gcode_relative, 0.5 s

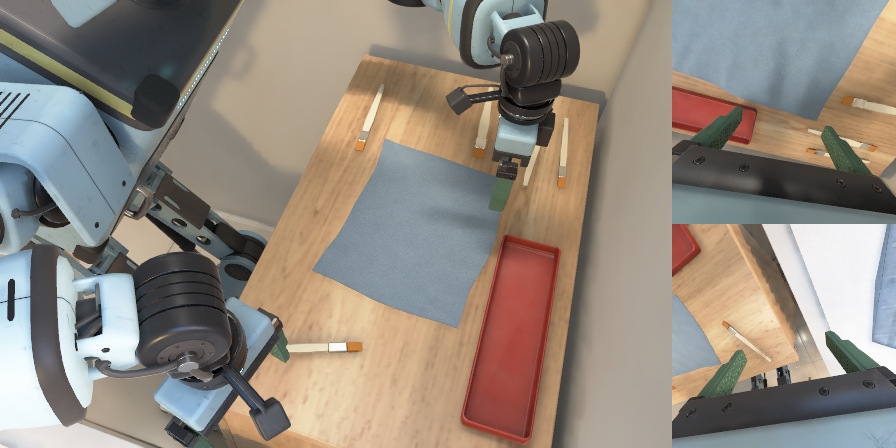R 373 -396 150, 8 10 -99, -30 -95 -12, 110. L 597 44 96, 0 0 -100, 0 100 0, 110. Base. Camera 537 -609 771, -17 58 -79, 96 27 -1

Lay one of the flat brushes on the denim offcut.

T1 G91 G1 X-12.7 Y-1.2 Z-27.7 A6.7 B0.6 C-0.8 S110.0
